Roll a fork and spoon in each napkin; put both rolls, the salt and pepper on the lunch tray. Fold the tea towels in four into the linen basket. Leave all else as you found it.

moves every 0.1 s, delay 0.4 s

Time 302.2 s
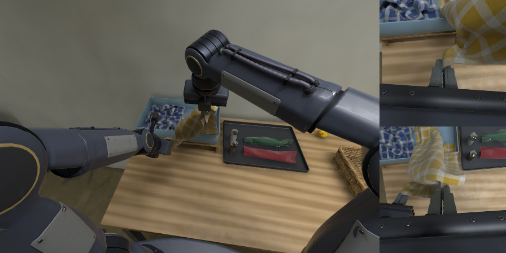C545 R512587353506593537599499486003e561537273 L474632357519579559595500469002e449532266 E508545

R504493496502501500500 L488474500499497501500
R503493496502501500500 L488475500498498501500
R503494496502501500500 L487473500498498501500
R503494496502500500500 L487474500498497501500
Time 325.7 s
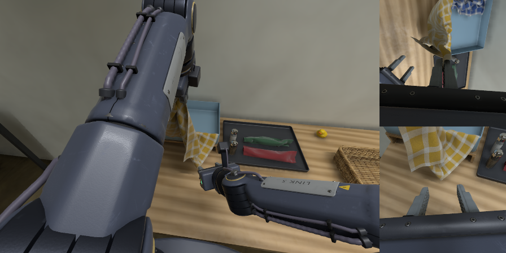C545 R516628328481570569596500526050e573534253 L496571348506593537524463590002e481536251 E508545

hold
hold
hold
hold
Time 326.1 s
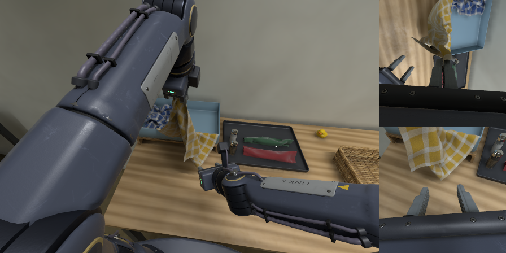C545 R516629328481570569596500526050e573534253 L496571347506593537524463590002e471534252 E508545

hold
L500500499
L500502499e495499501
L501506500e490498503
L501509502e487497505
L501512503e483497507
L501513502e479497509
L502512502e476497511
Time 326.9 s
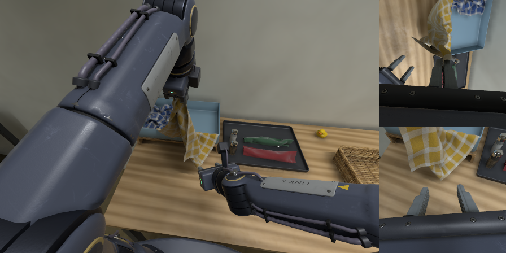C545 R516628328481570569596500526050e573534253 L496572348506593536524463590002e469533253 E508545

L502510501e475497513
L501507500500501500500e475499514
L501505500e476500514
L501502499e478501514
